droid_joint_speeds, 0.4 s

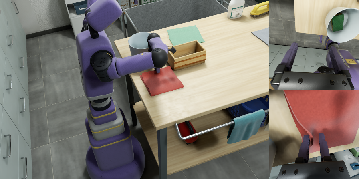R joints 110 24 -106 108 97 -86 82, 335 -55 47, 0 -17 -98, -1 -98 17, 20. L joints 160 47 -124 77 126 -115 25, 330 263 310, 0 0 -100, 0 -100 0, 68. Torso joints 307. Camera -39 -1077 979, 16 69 -70, 95 -31 -9

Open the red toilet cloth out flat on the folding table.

[0.00, -0.08, 0.00, -0.05, 0.02, 0.01, 0.03, 1.00, 0.00, 0.00, 0.00, 0.00, 0.00, 0.00, 0.00, 0.00, -0.001]
